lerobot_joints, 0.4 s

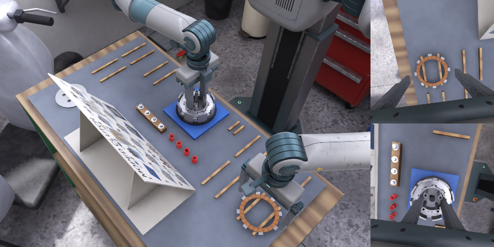R joints 79 14 -86 111 -100 95 6, 487 27 78, 0 0 -100, -100 0 0, 47. L joints 78 59 -82 99 83 -89 40, 598 402 74, 0 0 -100, 0 -100 0, 128. Torso joints 730. Camera 976 531 909, -39 -45 -81, -75 66 -1
{"right_j1.pos": 79.0, "right_j2.pos": 14.0, "right_j3.pos": -86.2, "right_j4.pos": 111.0, "right_j5.pos": -99.9, "right_j6.pos": 94.9, "right_j7.pos": 6.0, "right_grip.pos": 37, "left_j1.pos": 77.8, "left_j2.pos": 59.0, "left_j3.pos": -81.8, "left_j4.pos": 99.1, "left_j5.pos": 83.2, "left_j6.pos": -88.7, "left_j7.pos": 40.0, "left_grip.pos": 100, "t1.pos": 729.8}

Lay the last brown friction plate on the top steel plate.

{"right_j1.pos": 79.8, "right_j2.pos": 13.9, "right_j3.pos": -85.6, "right_j4.pos": 111.2, "right_j5.pos": -98.8, "right_j6.pos": 95.6, "right_j7.pos": 6.4, "right_grip.pos": 34, "left_j1.pos": 77.2, "left_j2.pos": 58.9, "left_j3.pos": -82.0, "left_j4.pos": 99.0, "left_j5.pos": 82.8, "left_j6.pos": -88.0, "left_j7.pos": 40.0, "left_grip.pos": 100, "t1.pos": 729.8}
